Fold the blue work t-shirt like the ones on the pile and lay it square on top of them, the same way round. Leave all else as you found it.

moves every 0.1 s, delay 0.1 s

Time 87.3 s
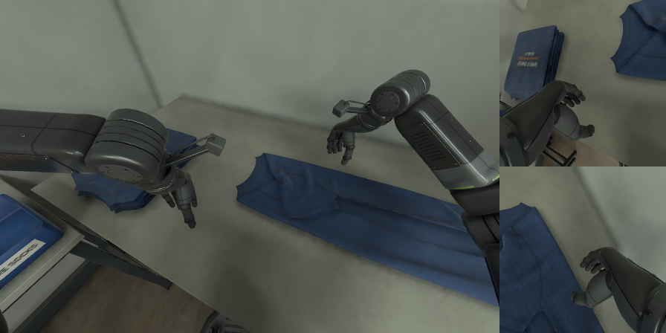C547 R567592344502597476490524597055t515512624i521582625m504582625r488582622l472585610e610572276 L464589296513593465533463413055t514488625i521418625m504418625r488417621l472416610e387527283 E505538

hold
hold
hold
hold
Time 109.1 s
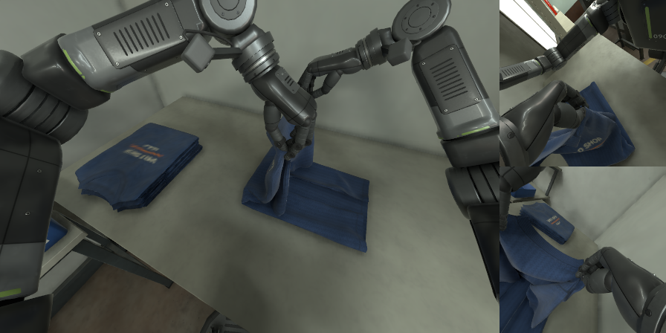C548 R538555357477597510413475542000t514557617i522553625m502558626r488549621l472552609e597557287 L515555309501600499409501542000t514449619i521441626m503445624r487450622l473447610e422526303 E505538

R517516491 L516516490
R517517491499500498500 L517516490
R517516491e515508488 L517515490
R517515490499500498500 L517515491
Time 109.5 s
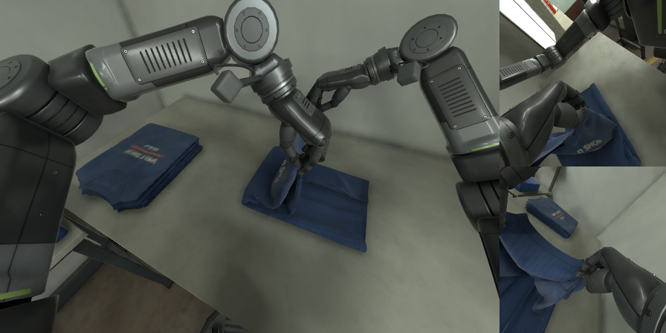C547 R545563354479597509412477542000t514557617i522553625m502558626r488549621l472552609e603562283 L522562306501600499409501542000t514449619i521441626m503445624r487450622l473447610e426528305 E505538

R518515490 L516516491
R517515491499499498500 L517516491
R517515491 L516516491e515503503
R516516491499500498500 L516516491e514501502
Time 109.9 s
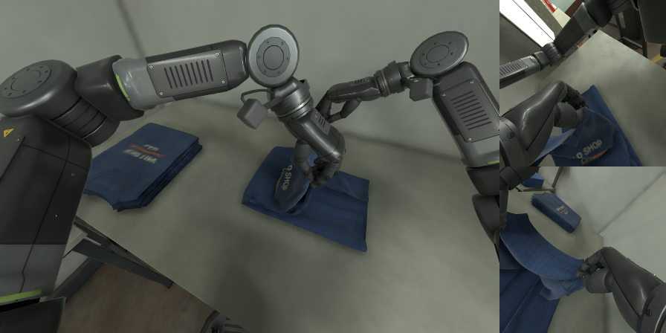C548 R552569350481598508412480542000t514557617i522553625m502558626r488549621l472552609e608564278 L529568302501600499409501542000t514449619i521441626m503445624r487450622l473447610e431529306 E505538

R516516491 L516516492e514502502
R515516491499500498500 L517517491e515506503
R516516491 L517517492
R516516492499500498500 L516516491
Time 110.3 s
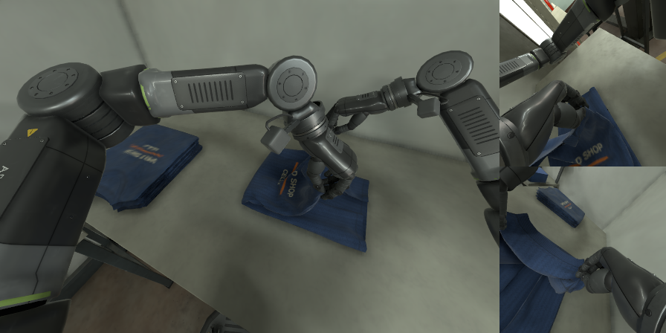C547 R558576347483598507411482543000t514557617i522553625m502558626r488549621l472552609e613568273 L536575299501600499409501542000t514449619i521441626m503445624r487450622l473447610e437530307 E505538

R517517491 L516516491
R516516491499500498500 L516517491
R516517491 L516518491
R515517491 L516516491
